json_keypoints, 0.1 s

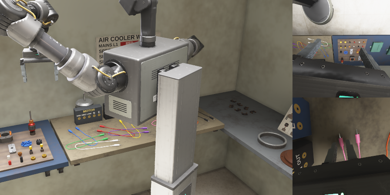R 319 -663 34, -3 -21 -98, -99 14 0, 25. L 359 302 506, 0 0 -100, 64 77 0, 110. Base. Camera -736 1063 969, 55 -74 -39, -80 -60 2
{"right": {"points": [323.1, -638.0, 151.3, 341.6, -665.7, 33.8, 296.7, -659.5, 34.0]}, "left": {"points": [358.5, 302.1, 625.8, 400.4, 352.0, 505.9, 316.9, 252.4, 505.7]}, "base": [0.0, 0.0, 0.000]}

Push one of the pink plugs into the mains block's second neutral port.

{"right": {"points": [323.5, -637.9, 134.1, 342.7, -665.7, 16.7, 297.7, -659.6, 16.7]}, "left": {"points": [358.3, 302.1, 625.8, 400.3, 352.0, 505.9, 316.7, 252.4, 505.7]}, "base": [0.2, 0.0, 0.000]}
